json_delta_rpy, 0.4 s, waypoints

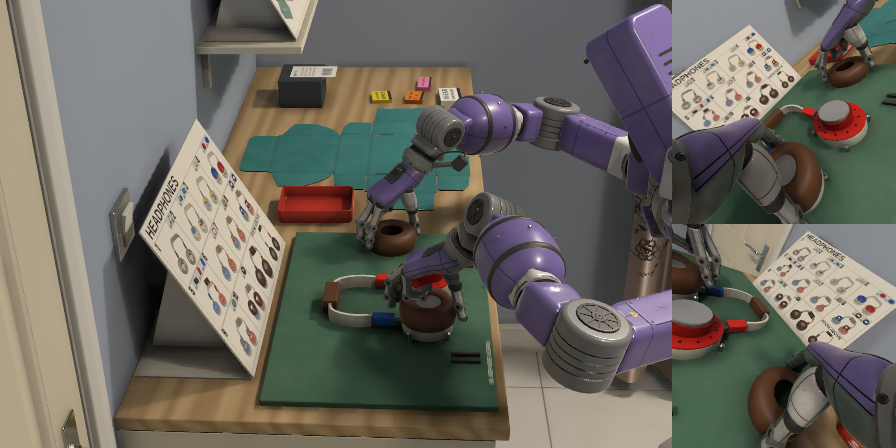R 587 -207 34, 2 1 -100, 88 47 2, 88, tips 14 -5 125, 23 97 126, 7 97 126, -11 44 55. L 519 64 56, 2 -1 -100, -94 35 -2, 96, tips 15 13 123, 24 -105 125, 6 -106 125, -10 -41 66. Base. Camera 537 1467 988, 8 -87 -48, -100 -8 -3

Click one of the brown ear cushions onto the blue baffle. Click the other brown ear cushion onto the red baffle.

{"right": {"position": {"x": -4.0, "y": 8.1, "z": 39.2}, "grip": 0.76, "thumb": {"thumb_x": -0.1, "thumb_y": 13.3, "thumb_z": 2.1}, "index": {"index_x": -0.8, "index_y": -8.2, "index_z": 1.2}, "middle": {"middle_x": 0.3, "middle_y": -7.8, "middle_z": 0.1}, "ring": {"ring_x": 0.0, "ring_y": 0.1, "ring_z": 0.0}}, "left": {"position": {"x": -0.2, "y": 3.3, "z": 41.1}, "thumb": {"thumb_x": 0.0, "thumb_y": 0.6, "thumb_z": 0.1}, "index": {"index_x": 0.0, "index_y": -1.0, "index_z": 0.0}, "middle": {"middle_x": -0.1, "middle_y": -0.2, "middle_z": 0.0}, "ring": {"ring_x": 0.0, "ring_y": 0.0, "ring_z": 0.1}}, "base": {"forward": 0.0, "left": 0.1, "turn_left": 0.0}}
